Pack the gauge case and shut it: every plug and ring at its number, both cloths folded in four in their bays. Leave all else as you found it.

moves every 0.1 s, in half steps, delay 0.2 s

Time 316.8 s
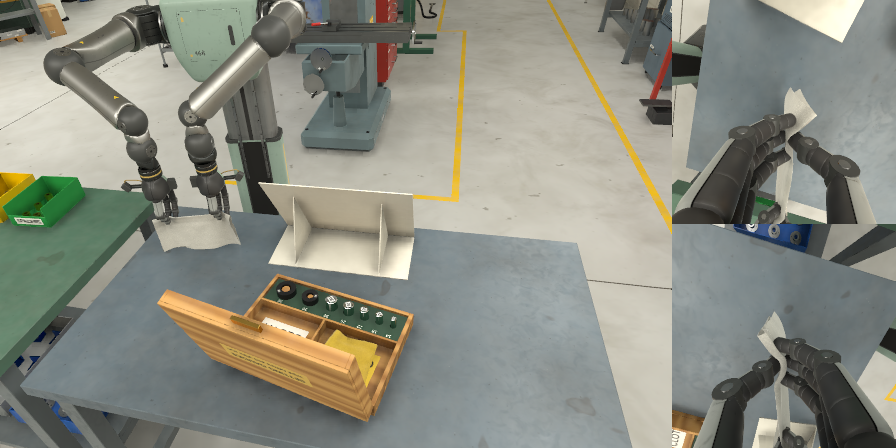C537 R359694523499600502493498600000t500490644i523497645m500507647r477500645e307590562 L398694525500600503507503400000t500513644i523504645m500497648r477504645e452577552

R495502506500510500500 L496502492500510500500e494518498
R499500504 L500500497498506499500
hold
hold
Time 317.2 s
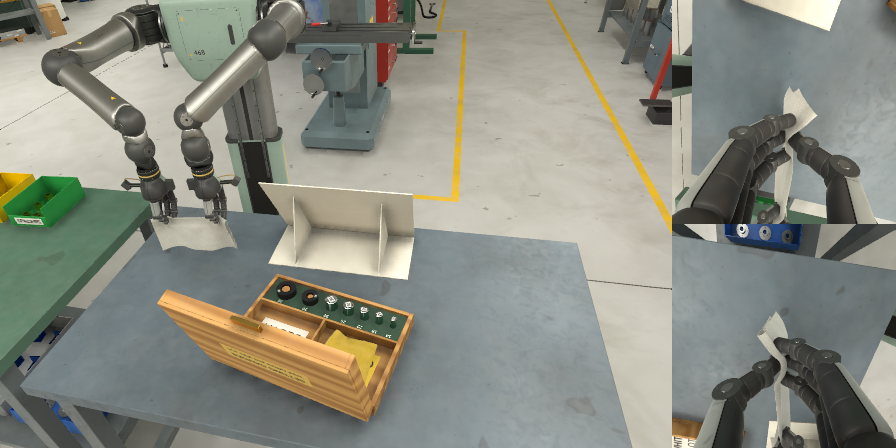C537 R358695524500600503503497600000t500490644i523497645m500507647r477500645e305591563 L396695522500600503498503400000t500513644i523504645m500497648r477504645e450579551

L502498501
hold
hold
R502498501
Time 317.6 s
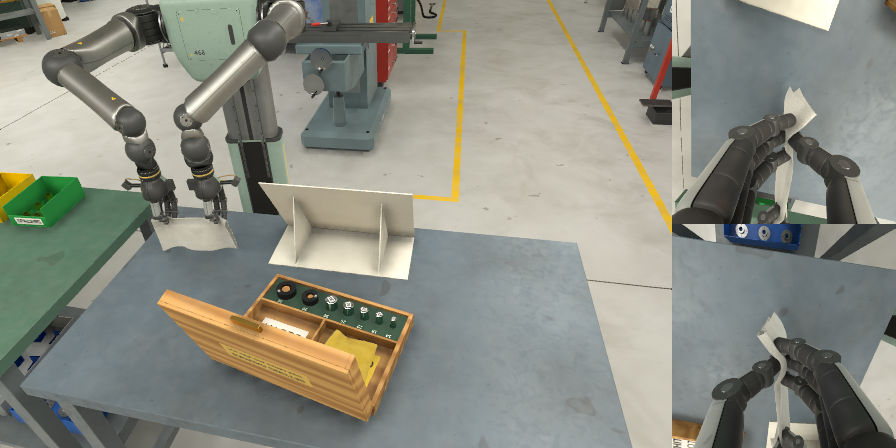C537 R358695524500600503503497600000t500490644i523497645m500507647r477500645e305591563 L396695522501600503497503400000t500513644i523504645m500497648r477504645e449579551

L503498502
hold
L503498502
hold
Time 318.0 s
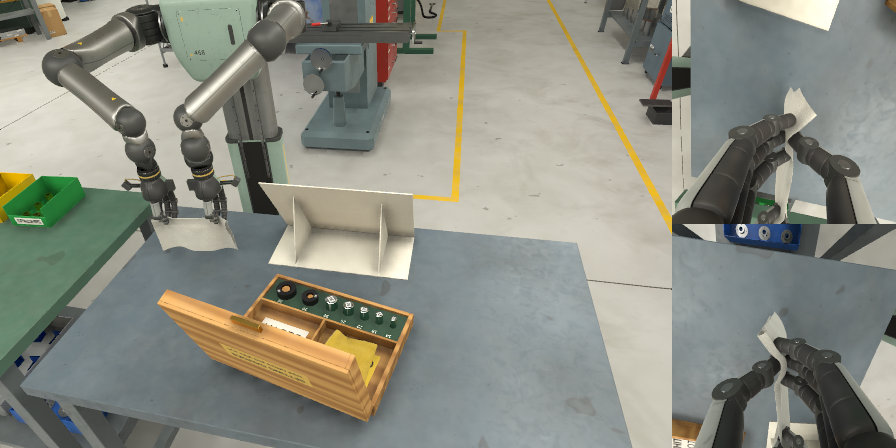C537 R358695524500600503503497600000t500490644i523497645m500507647r477500645e305591563 L396695522501600503497503400000t500513644i523504645m500497648r477504645e449579551

hold
hold
hold
hold
